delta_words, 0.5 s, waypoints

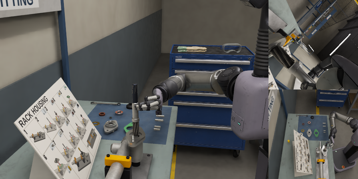R 7 346 857, -91 6 -41, 40 -13 -91, 14, tips 14 22 104, 14 47 104, 5 48 105, -8 36 47. Base. Camera 572, 0 31 95, 100 1 0

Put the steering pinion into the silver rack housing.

R left 1 down 10 away 1 tipaway 0 close 14t502530487i502484493m499488495r500499501 B500500500
